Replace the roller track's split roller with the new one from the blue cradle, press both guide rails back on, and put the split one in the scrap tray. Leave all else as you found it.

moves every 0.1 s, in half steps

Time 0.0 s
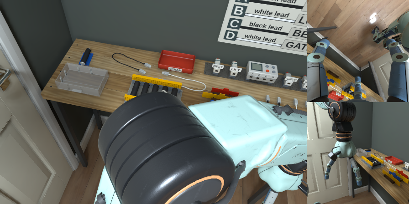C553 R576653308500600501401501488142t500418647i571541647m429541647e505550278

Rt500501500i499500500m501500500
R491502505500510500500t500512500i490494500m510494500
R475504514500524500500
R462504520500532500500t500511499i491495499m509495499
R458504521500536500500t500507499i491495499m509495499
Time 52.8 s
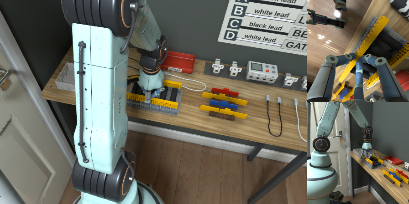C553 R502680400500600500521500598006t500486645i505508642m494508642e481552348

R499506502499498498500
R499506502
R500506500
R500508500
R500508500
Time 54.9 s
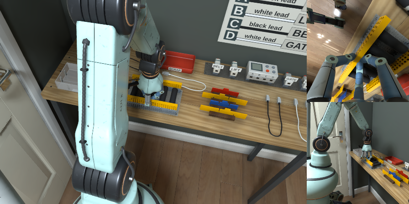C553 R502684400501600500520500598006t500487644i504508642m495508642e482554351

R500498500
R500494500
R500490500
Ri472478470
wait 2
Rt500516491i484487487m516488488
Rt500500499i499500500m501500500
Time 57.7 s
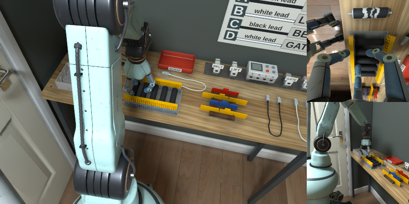C553 R489675408501600499570500572046t500469646i527516647m474516646e478552347

R468500518502538499500
R468500518500538500500
R468500518500536500500
R468500518500536500500
R466500519501538502500
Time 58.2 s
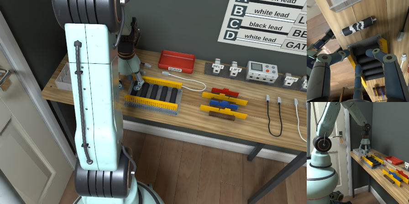C553 R481675412501600499590500543046t500469646i527516647m474516646e476553350

R466500519502538501500
R468500518502538499500
R468502518500538500500
R468506518500538500500
R472510517500536500500
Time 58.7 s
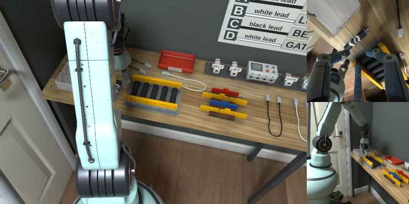C553 R472675417500600499600500508046t500469646i527516647m474516646e473555354

R477518513500536500500
R486528508502536499500
R493526504502528501500
R498512501501514502500
hold
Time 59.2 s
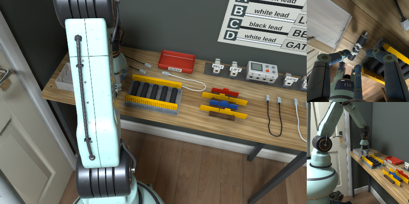C553 R468680420500600500598500481046t500469646i527516647m474516646e472557358

hold
R501526502
R501552502502502499500
R501554502
R500544500500500500500
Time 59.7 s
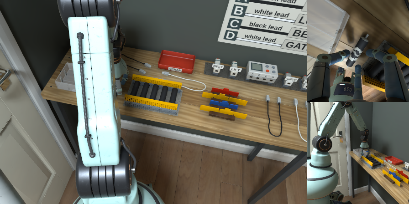C553 R468689420500600500598500480046t500469646i527516647m474516646e472561364

R500526500
hold
hold
hold
Rt500510500i491494500m508494500
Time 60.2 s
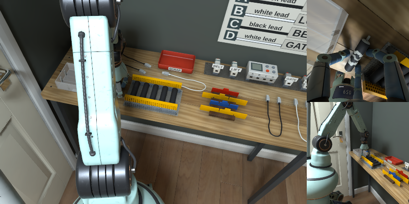C553 R468692420500600500598500480045t500469646i527516647m474516646e472562366

Rt500503499i495497498m503497499
Rt500503500i496498500m502498500
Ri496497500m504498500
Rt500499501i497498501m503498501
Ri496498500
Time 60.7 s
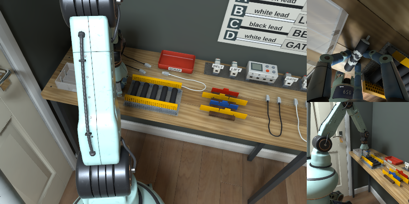C553 R468692420500600500598500480033t500473647i520511647m480512647e472562366

Rt500503499i497498498m502498499
Rt500509497i491495496m508495496
Rt500514495i486492492m514492492
Rt500513495i486491493m514492493
R500492500t500514494m510492494
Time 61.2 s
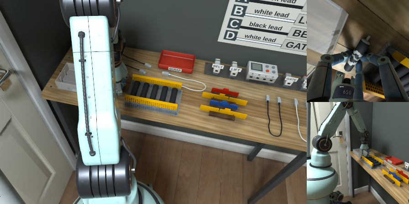C553 R468692420500600500598500480018t500475646i509509642m490509642e472562366

R500480500t500514495m507493496
R501466502
R506454505
R516450512
R529450521500496500500
